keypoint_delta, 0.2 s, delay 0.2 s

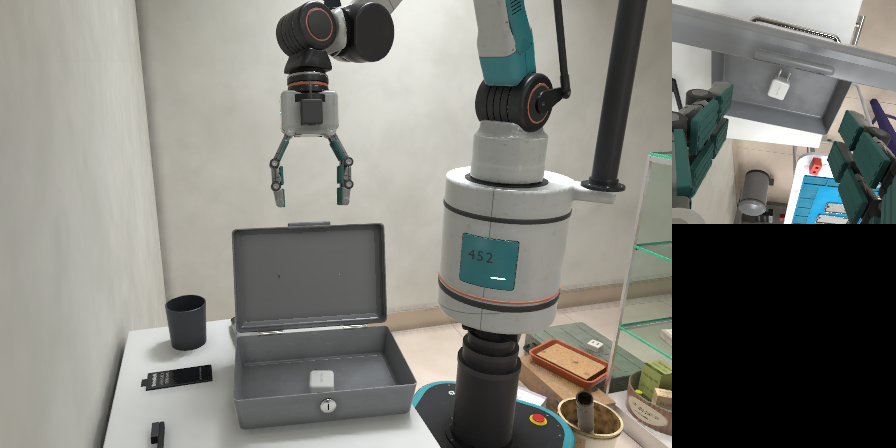R -37 196 771, 4 97 -25, 99 0 14, 85. Camera 469, 0 30 95, 100 -1 0

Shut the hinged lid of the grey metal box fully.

R496494521501499496501499497
